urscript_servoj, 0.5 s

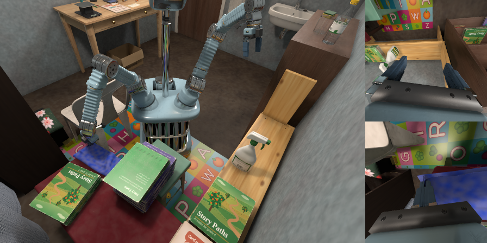R joints -2 30 -43 115 -26 34 26, 357 -488 492, -19 -24 -95, 60 74 -31, 3. L joints -4 -27 -3 74 -33 110 10, 206 452 1010, 29 17 -94, -50 87 0, 94. Torso joints 253. Camera 1108 -86 1476, -66 14 -73, 14 99 7
servoj([-0.0386, 0.5248, -0.7558, 2.0114, -0.4451, 0.6006, 0.4559]) # right
rq_move(247) # right
servoj([-0.0706, -0.4682, -0.0533, 1.2902, -0.5805, 1.9256, 0.1706]) # left
rq_move(0) # left
set_torso([0.253])

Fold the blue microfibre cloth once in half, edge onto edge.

servoj([-0.0404, 0.5246, -0.7572, 2.0125, -0.4462, 0.5993, 0.4580]) # right
rq_move(201) # right
